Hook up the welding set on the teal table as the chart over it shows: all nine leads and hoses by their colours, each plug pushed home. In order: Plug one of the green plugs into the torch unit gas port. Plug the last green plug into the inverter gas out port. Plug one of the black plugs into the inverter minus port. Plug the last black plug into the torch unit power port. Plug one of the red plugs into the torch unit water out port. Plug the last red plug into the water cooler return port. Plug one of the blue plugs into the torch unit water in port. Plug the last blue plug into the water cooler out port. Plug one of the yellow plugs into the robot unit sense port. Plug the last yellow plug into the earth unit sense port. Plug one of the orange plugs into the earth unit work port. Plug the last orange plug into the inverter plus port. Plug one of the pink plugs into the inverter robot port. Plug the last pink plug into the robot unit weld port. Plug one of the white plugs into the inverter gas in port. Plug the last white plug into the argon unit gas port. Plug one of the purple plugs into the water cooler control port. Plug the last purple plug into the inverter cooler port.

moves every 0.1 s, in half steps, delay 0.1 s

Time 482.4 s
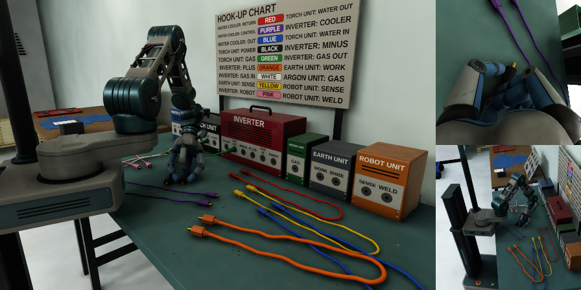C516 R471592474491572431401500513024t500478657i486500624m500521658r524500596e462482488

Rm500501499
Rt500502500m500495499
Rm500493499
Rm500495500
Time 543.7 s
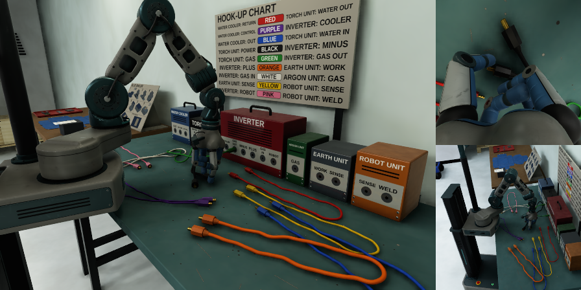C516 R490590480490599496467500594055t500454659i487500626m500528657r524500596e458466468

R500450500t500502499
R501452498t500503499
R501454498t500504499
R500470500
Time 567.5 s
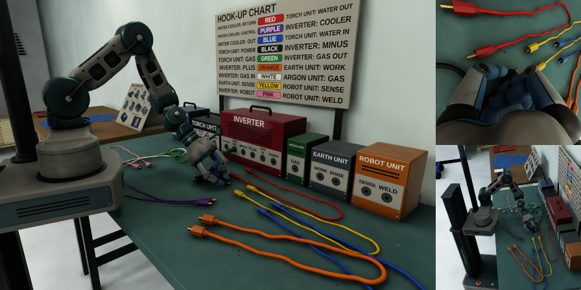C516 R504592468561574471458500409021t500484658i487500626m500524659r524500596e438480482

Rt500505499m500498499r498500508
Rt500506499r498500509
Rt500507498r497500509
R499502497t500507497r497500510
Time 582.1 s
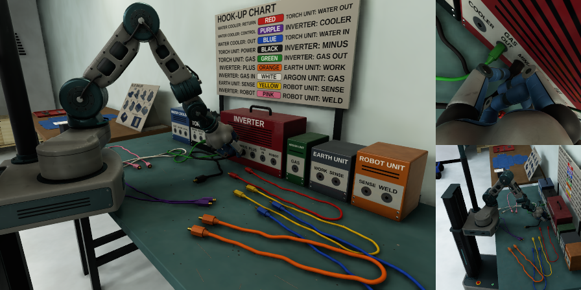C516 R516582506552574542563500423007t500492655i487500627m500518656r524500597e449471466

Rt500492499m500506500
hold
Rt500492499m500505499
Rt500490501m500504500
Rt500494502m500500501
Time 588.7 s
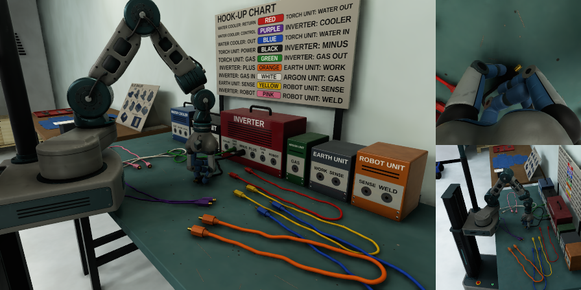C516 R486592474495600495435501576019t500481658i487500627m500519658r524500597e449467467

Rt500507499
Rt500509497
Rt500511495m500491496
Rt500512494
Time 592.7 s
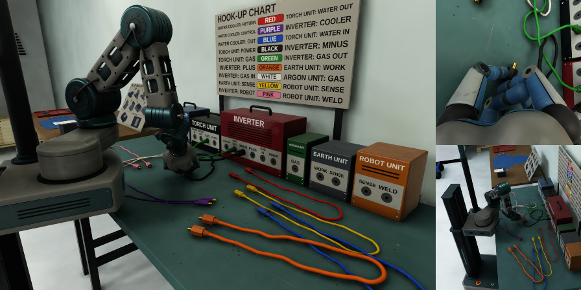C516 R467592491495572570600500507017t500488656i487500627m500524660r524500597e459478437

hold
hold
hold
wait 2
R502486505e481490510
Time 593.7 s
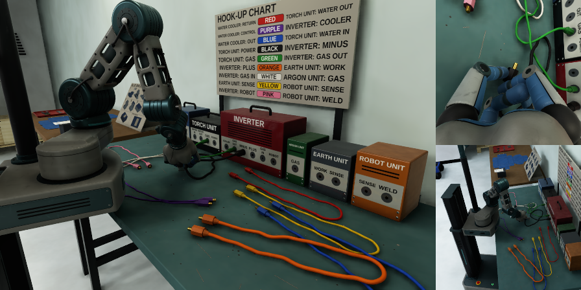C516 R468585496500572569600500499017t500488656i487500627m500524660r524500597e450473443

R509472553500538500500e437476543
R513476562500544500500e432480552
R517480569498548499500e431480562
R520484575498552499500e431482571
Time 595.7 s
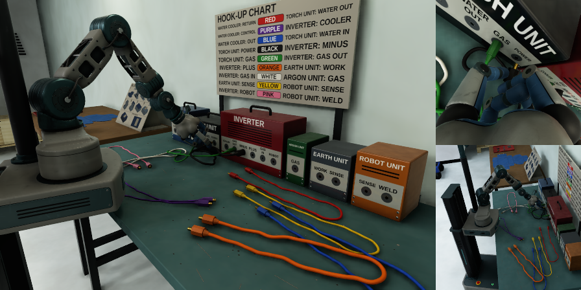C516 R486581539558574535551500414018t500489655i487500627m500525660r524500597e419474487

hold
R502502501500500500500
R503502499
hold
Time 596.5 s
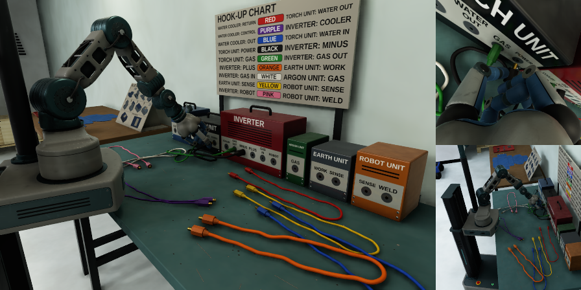C516 R487581542556578529546500411017t500489655i487500627m500525660r524500597e419475490

R509500505
R503500502
hold
hold
hold
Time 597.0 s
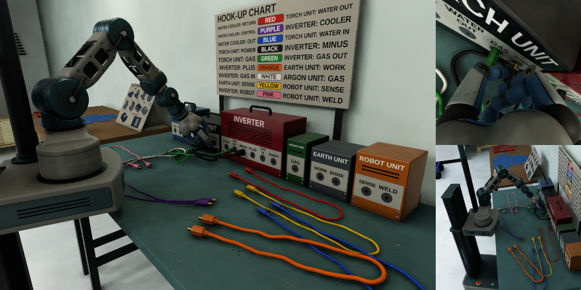C516 R488581542555579526544499410017t500489655i487500627m500525660r524500597e420476491

hold
hold
R501502498
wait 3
R500496500
R500494500
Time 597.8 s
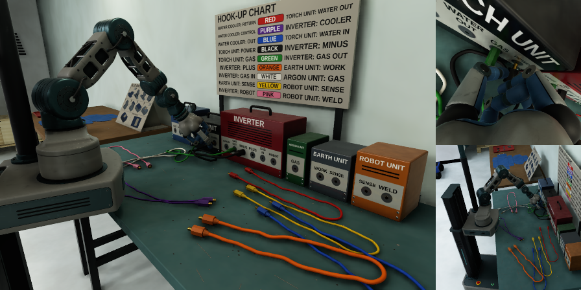C516 R488582542555579526544499410017t500489655i487500627m500525660r524500597e420476491

hold
R503498502
R507498504
R508500507
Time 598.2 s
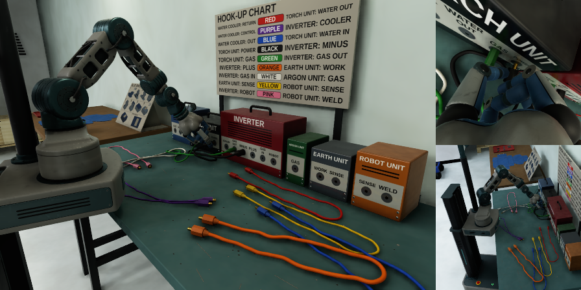C516 R488581542555579526544499410017t500489655i487500627m500525660r524500597e420475491

hold
R504498505
hold
hold
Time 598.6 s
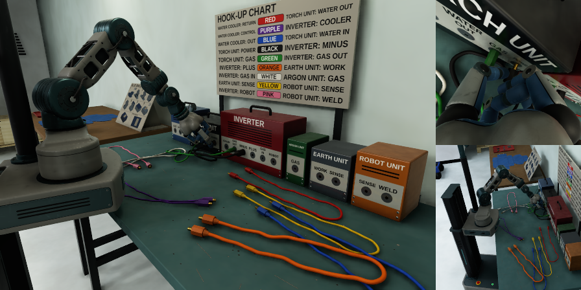C516 R488581543555579526544499410017t500489655i487500627m500525660r524500597e420476491

R500498500
R497498498
R497500498
hold
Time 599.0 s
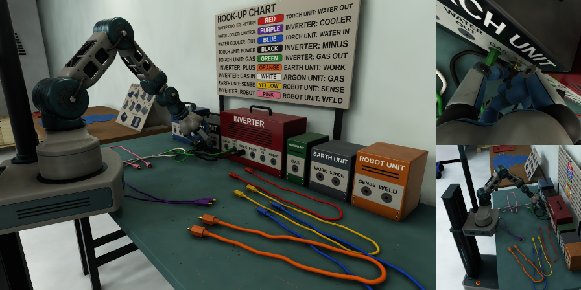C516 R488581543555579526544499410017t500489655i487500627m500525660r524500597e420475491

R499500497
hold
hold
hold
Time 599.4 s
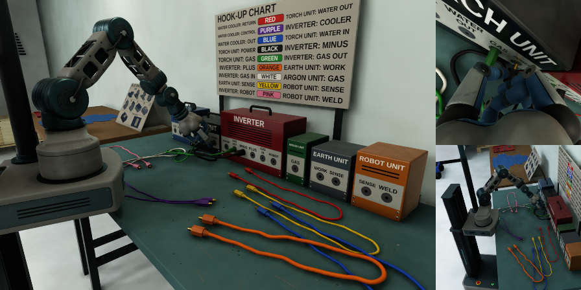C516 R488581542555579526544499410017t500489655i487500627m500525660r524500597e420475491

R500502500
R500504500
R502504501
R503502502
R506500506
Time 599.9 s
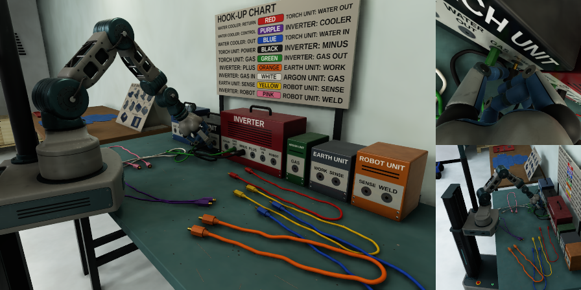C516 R488582542555579526544499410017t500489655i487500627m500525660r524500597e420476491

R508498507
hold
hold
hold
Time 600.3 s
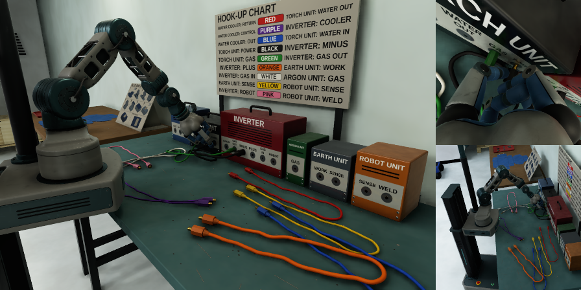C516 R489581543555579526544499410017t500489655i487500627m500525660r524500597e421476491

R504498505
R505496507
R507496508
R509496509
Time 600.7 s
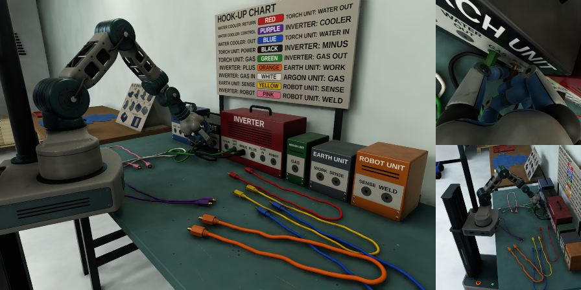C516 R489581544555579526544499410017t500489655i487500627m500525660r524500597e421476492

R510498508
R510498506
hold
hold
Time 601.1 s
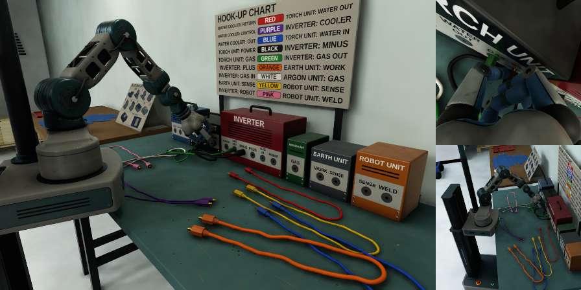C516 R490581545555579526544499410016t500490654i487500627m500525660r524500597e422477492

hold
hold
R505498503
R507498504
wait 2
Rt500492500i501500500m500499498
Rt500493499i501500500m500500499
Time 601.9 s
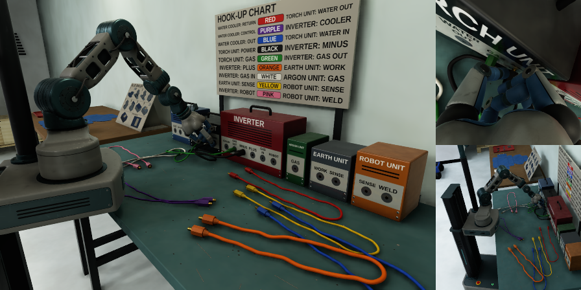C516 R490581545555579526544499410017t500490654i487500627m500525660r524500597e422477492

Rt500493499i499500500m500501499
Rt500496500i500500501m500499498
Rt500499501i500500501m500497498
Rt500501501i500500499m500494497
Rt500502501m500490496
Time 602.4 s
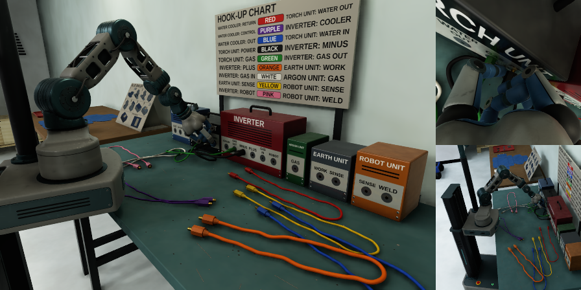C516 R491581545556579526544499410026t500481654i487500628m500527659r523500597e422477492

Ri500500499m500488495
Rm500488495
Rm500488495
Rm500489496
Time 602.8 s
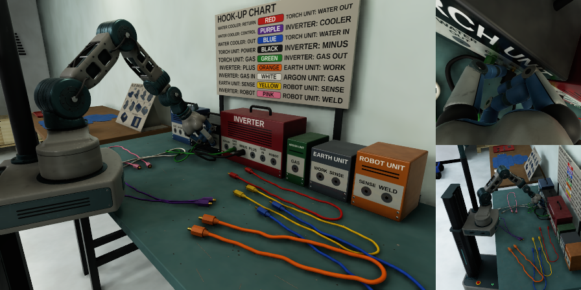C516 R491581545556579526544499410021t500483655i487500627m500523657r523500597e422477492

hold
Rm500491497
R496498503499496502500t500501499
R490494497500488500500t500502499m500492497
R484494491502480501500m500493497
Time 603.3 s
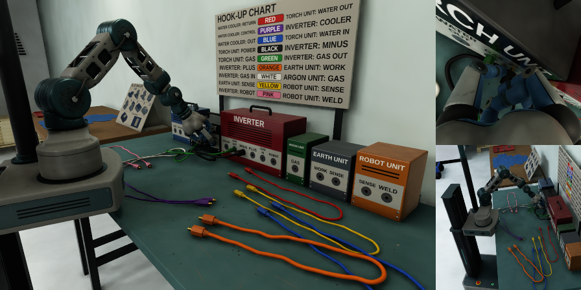C516 R491581544555579527545498411020t500483655i487500627m500522658r523500597e422476492

R478498486502472501500t500502499
R479506484505472498500
R484512487508478493500t500500501m500496498
R489512491507488492500t500498501m500498499
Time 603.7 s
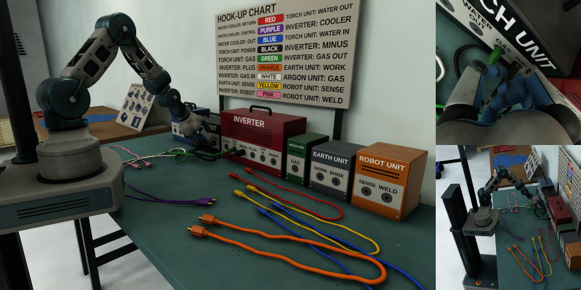C516 R488580542551577538560500420016t500485654i487500627m500519657r523500597e423473487

Rm500501500
R497506498502498501500m500503500
Rm500504501
hold
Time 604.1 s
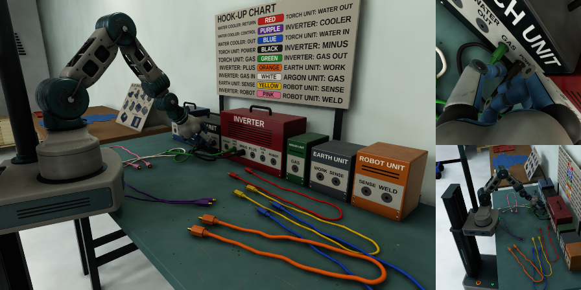C516 R486582541551575543564500423022t500483655i487500627m500524657r523500597e424473485

Rt500501500
Rm500498501
Rm500495500
R501500498m500493499
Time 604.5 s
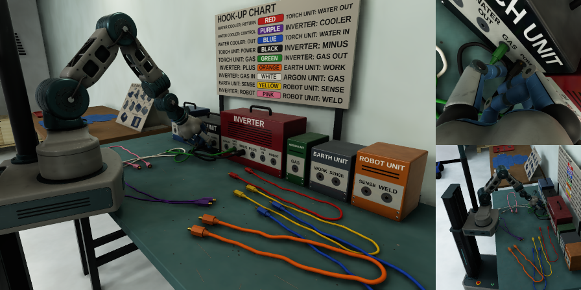C516 R486582541551575543564500423022t500484655i487500627m500524659r523500597e424473485

R500500496501502498500m500491498
R500502496m500491496
Rm500494497
Rm500498498
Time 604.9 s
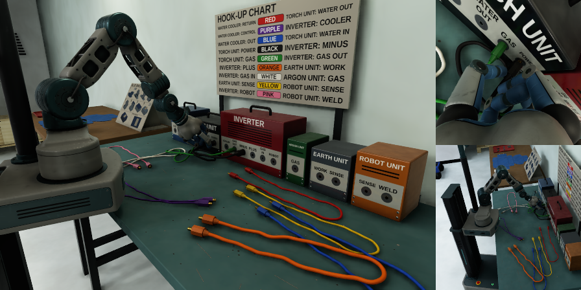C516 R487582540552574542563500422017t500484655i487500627m500519658r523500597e424473485

Rm500502499
Rm500505500
Rt500499499m500506500
Rm500506501
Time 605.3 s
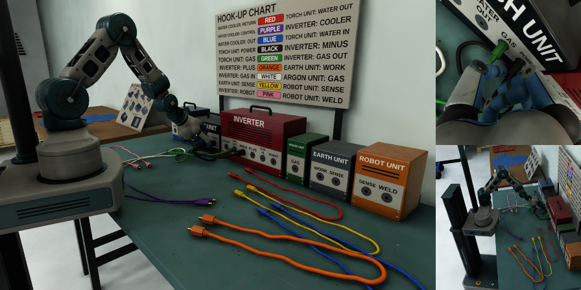C516 R487582540552574542563500422020t500484655i487500627m500522657r523500597e424473485

R500498500t500499501m500501501
Rt500497502m500498500
Rt500496503m500496500
hold
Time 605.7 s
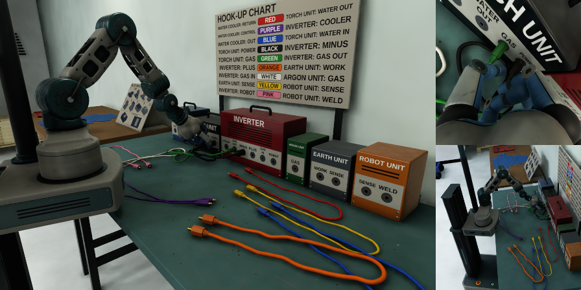C516 R486582541552574542563500422024t500481656i487500627m500524658r523500597e424473485

Rt500498501
Rm500498500
hold
R499502502m500497499
hold
R501502503
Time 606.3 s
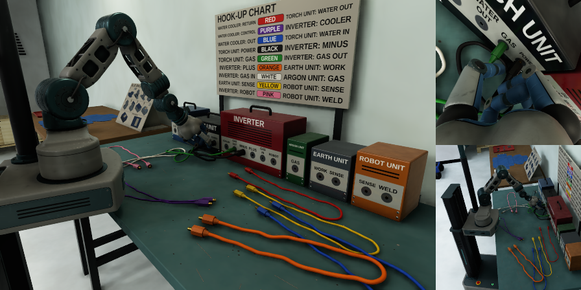C516 R486582541552574542563500422024t500479657i487500627m500522658r523500597e424473486

hold
hold
Rt500503500m500499499
Rt500508501m500495501
Rt500509501m500489496
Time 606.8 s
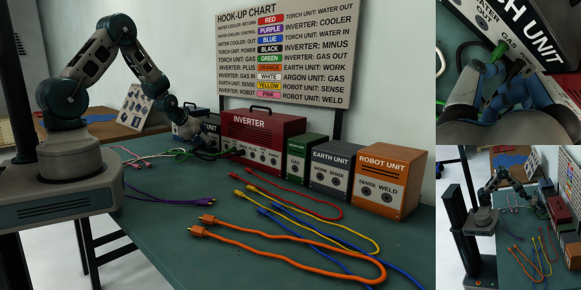C516 R487582541552574542563500422023t500479657i487500627m500522657r523500597e424473486

Rt500507500m500489495
Rt500509498
Rt500512495
Rt500515493
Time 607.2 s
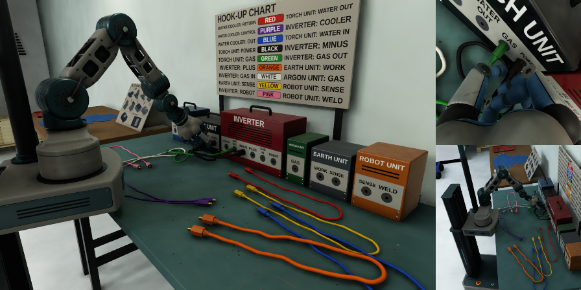C516 R486582541552574542563500422017t500485660i487500627m500521658r523500597e424473486

R503500499498500499500t500516490
hold
Rt500513491
R503498502t500492504
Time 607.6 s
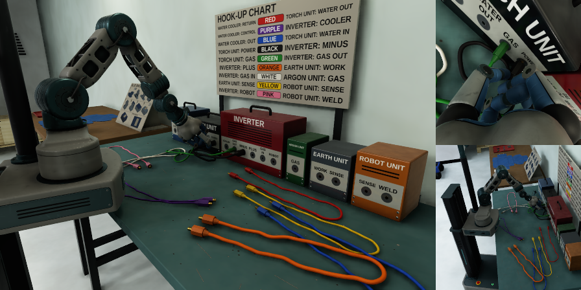C516 R486582541552575542563500423008t500495654i487500627m500521657r523500597e424473486

Rt500486507
Rt500483508
Rt500485506
Rt500501500
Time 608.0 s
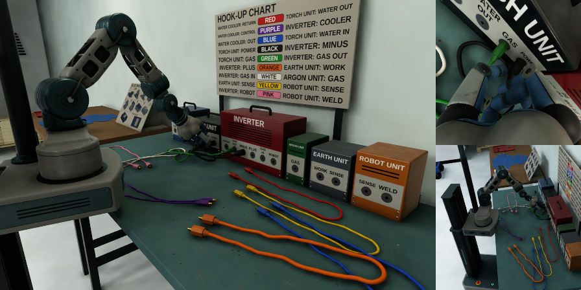C516 R486582540552575542563500422020t500479661i487500627m500518656r524500597e424473486

R503498506t500509497
Rt500511496
Rt500507497
R500500500500500500500
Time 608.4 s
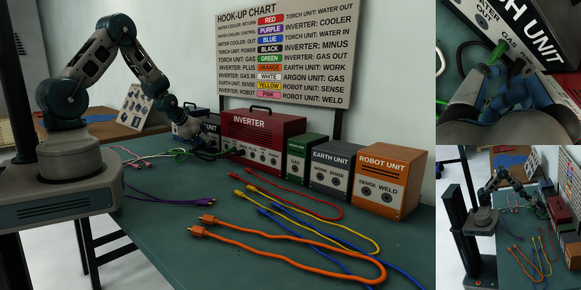C516 R486582540552575541563500422013t500486659i487500627m500518656r524500597e424473486

Rt500505497
Rt500506496
Rt500507495
R502500501
Rt500503498
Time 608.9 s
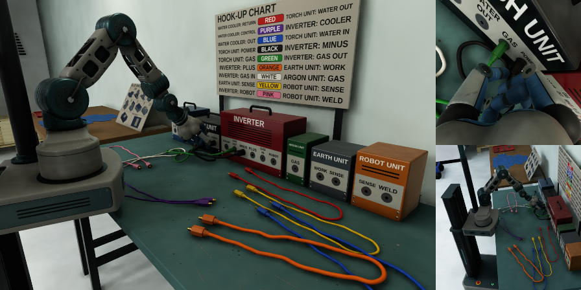C516 R486582540552575541562500422009t500491655i488500627m500518656r524500597e424473486

R507498504t500501500
R512498507501498498500t500499502
R516496509t500497504
R517496510t500496505
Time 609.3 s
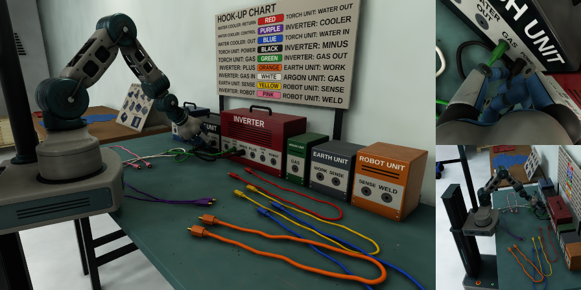C516 R487582541552575541563499422009t500490657i487500627m500518656r524500597e424474486

R517496510t500494504
hold
hold
Rt500505496
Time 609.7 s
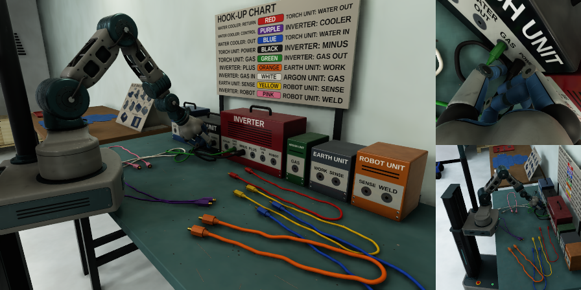C516 R488582541552575541563499422014t500483661i487500626m500516655r524500596e425474486

Rt500504496
Rt500505496
Rt500508494
R503498504t500513492
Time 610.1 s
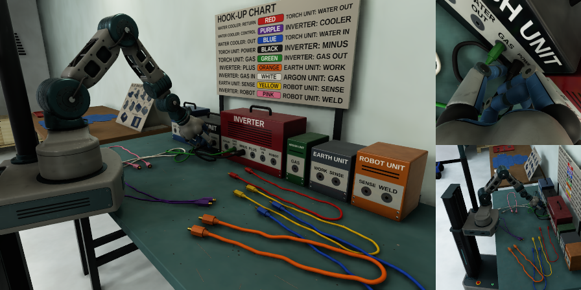C516 R488582541552575541563499422013t500484659i487500626m500516655r524500596e425474486

R499498502t500516491
R502498501
Rt500498504
Rt500499504
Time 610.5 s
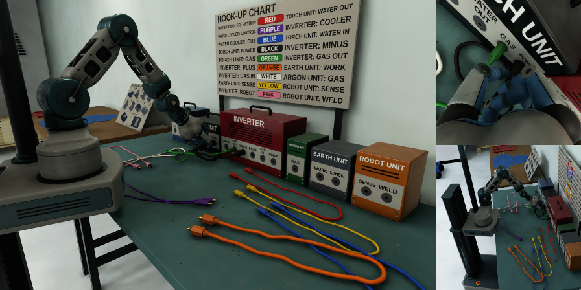C516 R488582541552575542563499423009t500490656i488500627m500517656r524500596e425474486

Rt500499503
Rt500494503m500501499
Rt500492499m500505499
hold
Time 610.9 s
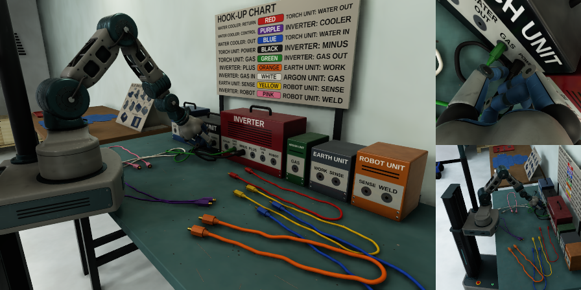C516 R488582541552574542563499423014t500485659i488500627m500518655r524500597e425474486

Rt500493499m500505500
Rt500493499m500506500
hold
Rt500498500m500501502
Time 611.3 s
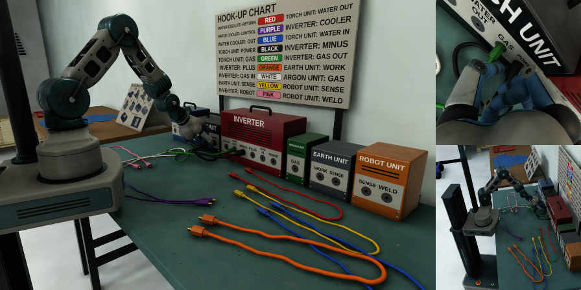C516 R488582541552574542563499422028t500477658i488500627m500524655r524500597e425474486

Rt500501500m500497501
Rm500496501
Rm500498501
Rt500501500
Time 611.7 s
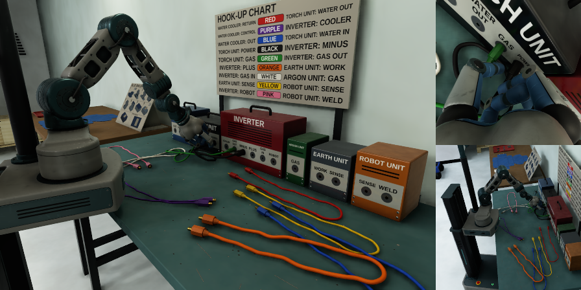C516 R488582541552574542563499422026t500477657i488500627m500522656r524500597e425474486

Rm500500501
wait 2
R496494495498500503500
R492488493497498505500
R492494493501498503500
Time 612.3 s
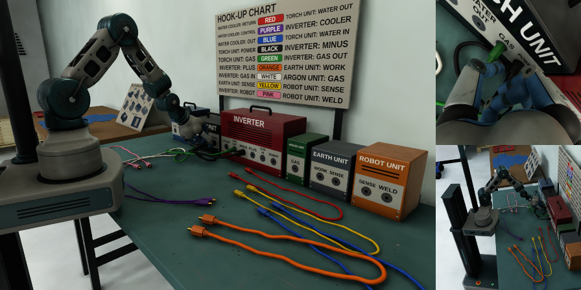C516 R487581541551576541564500423025t500478657i488500627m500522657r524500597e425472485

R492504493504500497500
R496506495
hold
hold
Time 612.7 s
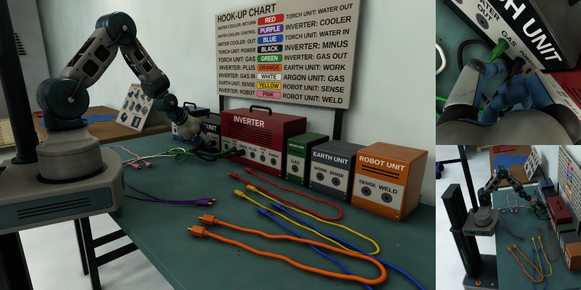C516 R486582540551574543564500423025t500478657i488500627m500522657r524500597e424473485

hold
hold
Rt500508501m500493499
Rm500490497
Rt500509500m500490496
